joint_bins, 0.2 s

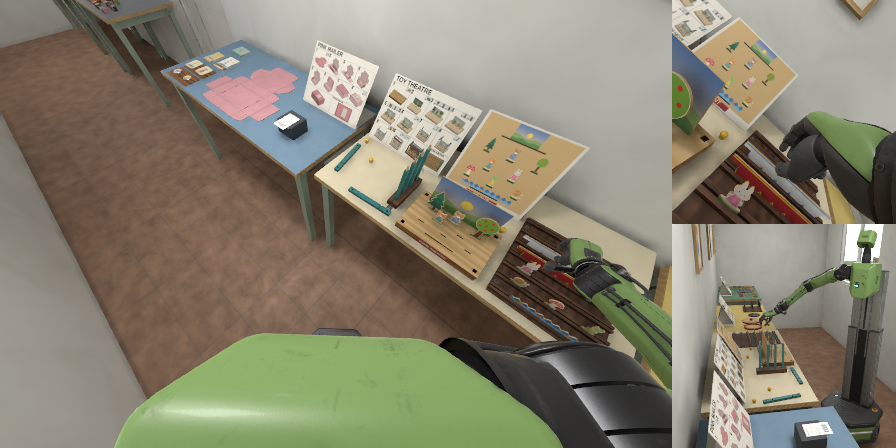R joints -24 66 76 -22 77, 398 -665 967, 20 -28 -94, 79 -52 32, 18, tips 16 43 123, 21 78 126, 4 74 126, -9 33 67. Torso joints 861. Base. Camera 117 2 1600, 51 2 -86, 3 -100 0

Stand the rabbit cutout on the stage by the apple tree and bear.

125 127 117 160 126 47 128 128 128 128 128 128 128 128 128 128 128 128 128 128 128 128
